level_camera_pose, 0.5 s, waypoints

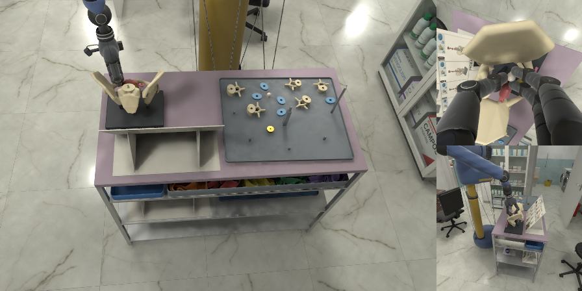R -322 1096 926, 9 97 -24, -33 25 91, 3, tips 0 -14 176, 15 13 177, -15 10 177. Base. Camera 2159, 5 86 51, 100 -6 0
R420774481509597476467525591003t500500500i500500500m500500500 B500500500

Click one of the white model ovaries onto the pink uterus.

R420775482509597477466525591005t500498500i500502500m500502500
